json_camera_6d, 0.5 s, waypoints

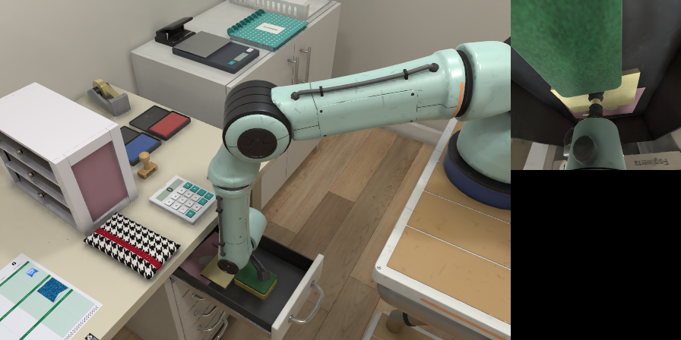R -62 257 1100, -21 63 75, -54 57 -62, 40. Camera 1458, 0 -74 -68
{"arm": {"position": [-0.062, 0.257, 1.100], "rotation": [0.817, 0.534, -0.218, -0.538, 0.568, -0.622], "gripper": 0.040}}

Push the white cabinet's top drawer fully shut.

{"arm": {"position": [-0.040, 0.216, 1.043], "rotation": [0.767, 0.637, -0.081, -0.538, 0.568, -0.622], "gripper": 0.040}}
